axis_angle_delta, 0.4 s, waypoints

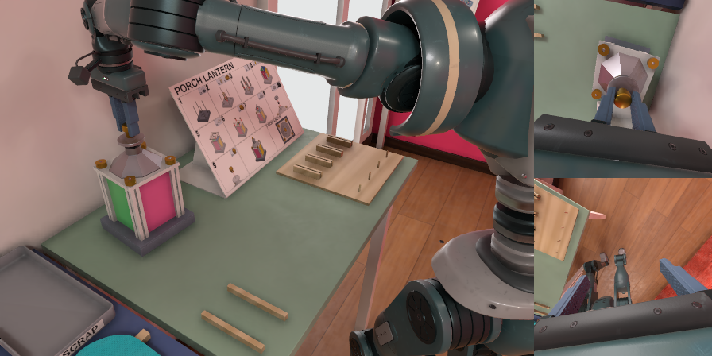R 357 -215 371, 0 0 -100, 0 -100 0, 110. L 308 658 247, 0 0 -100, 72 69 0, 25. Base. Camera -458 493 614, 82 -12 -55, -15 -99 0

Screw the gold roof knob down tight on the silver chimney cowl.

right position: 0.0 0.0 0.0
left position: 0.0 -0.1 -0.1; rotation: 0.00 0.01 -1.00 39.3; gripper: 2.1
base: 0.0 0.0 0.0
